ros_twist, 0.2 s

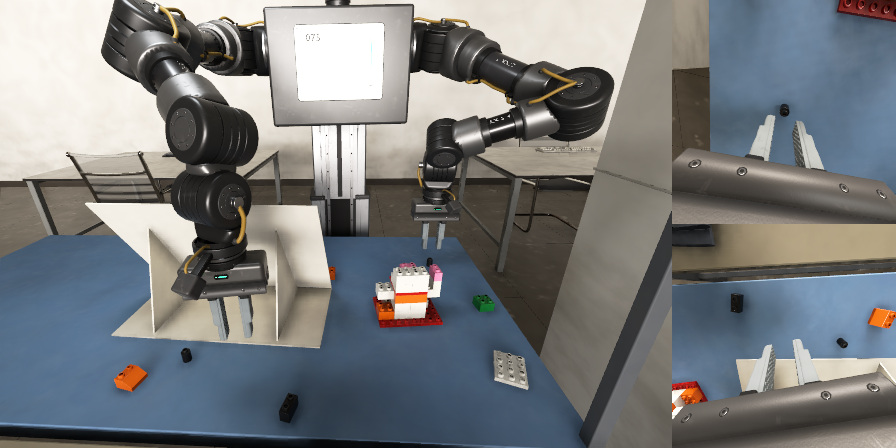R 615 -179 110, 0 0 -100, 10 -99 0, 25. L 257 231 65, 0 0 -100, -7 -100 0, 25. Base. Camera 996 -26 436, -92 1 -38, 2 100 -2

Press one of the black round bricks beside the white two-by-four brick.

right_twist: {linear: {x: -0.043, y: -0.172, z: -0.043}, angular: {x: 0.00, y: 0.00, z: 0.08}}
right_gripper: {position: 0.025}
left_twist: {linear: {x: -0.004, y: -0.004, z: -0.075}, angular: {x: 0.00, y: 0.00, z: -0.06}}
left_gripper: {position: 0.025}
cmd_vel: {linear: {x: 0.000, y: 0.000}, angular: {z: 0.00}}
